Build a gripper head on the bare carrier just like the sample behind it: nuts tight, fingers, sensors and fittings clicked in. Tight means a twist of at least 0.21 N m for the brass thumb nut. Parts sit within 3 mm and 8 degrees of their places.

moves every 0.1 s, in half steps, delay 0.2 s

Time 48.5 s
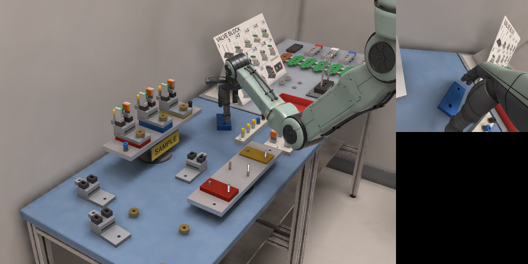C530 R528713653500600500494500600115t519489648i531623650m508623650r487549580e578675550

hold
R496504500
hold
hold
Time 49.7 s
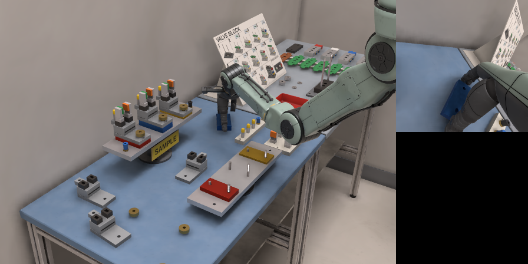C530 R527724656500600500499500600115t519489648i531623650m508623650r487549580e576672553

hold
hold
Rt500504500i500499500m500498500
Rt500507500i500495500m500494500
Rt500510500i500492500m500491500
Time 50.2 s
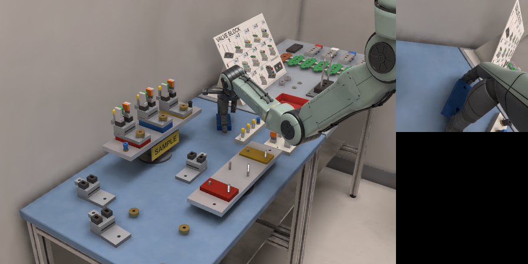C530 R527724656500600500499500600115t519489648i531623650m508623650r487549580e576672552

Rt500506500i500491499m500494500
Rt500506500i500496499m500494500
Rt500503501i500501500m500499501
Rt500517502i500494502m500493501r500500498
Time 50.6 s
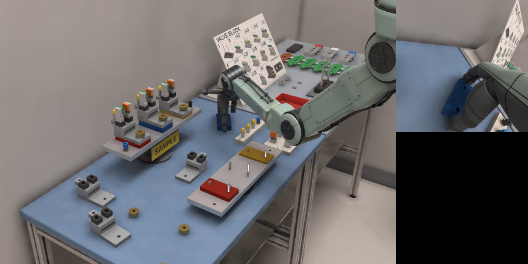C530 R527724656500600500499500600098t519498648i530614650m508616649r487549580e576672552

Rt501529500i499487502m500487500r500500496
Rt502536498i499482501m500482499
Rt502542496i499479501m500479498r500500496
Rt502541496r500500497
Rt501537498i499481502m500481499r500500497
